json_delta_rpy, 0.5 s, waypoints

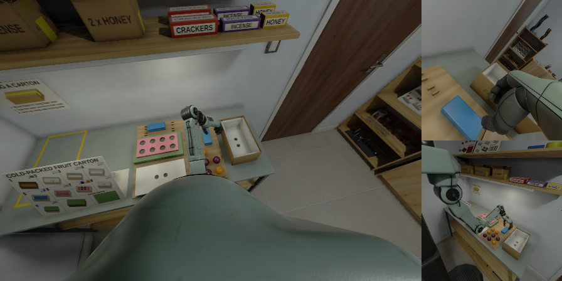R 637 -128 131, 0 0 -100, 20 -98 0, 43, tips 19 25 149, 28 87 150, 5 87 150, -16 88 145. Base. Head -12 57. Camera 98 -14 871, 53 -11 -84, -20 -98 0

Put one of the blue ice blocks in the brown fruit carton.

{"arm": {"position": {"x": 29.7, "y": 26.6, "z": -22.2}, "rotation": {"roll": 0.2, "pitch": -0.2, "yaw": -10.8}, "thumb": {"thumb_x": 0.1, "thumb_y": -0.5, "thumb_z": -0.3}, "index": {"index_x": 0.0, "index_y": 0.1, "index_z": 0.0}, "middle": {"middle_x": 0.0, "middle_y": 0.1, "middle_z": 0.0}, "ring": {"ring_x": 0.0, "ring_y": 0.2, "ring_z": 0.0}}, "base": {"forward": 0.2, "left": 0.0, "turn_left": 0.0}, "head": {"pan": -0.1, "tilt": 0.0}}
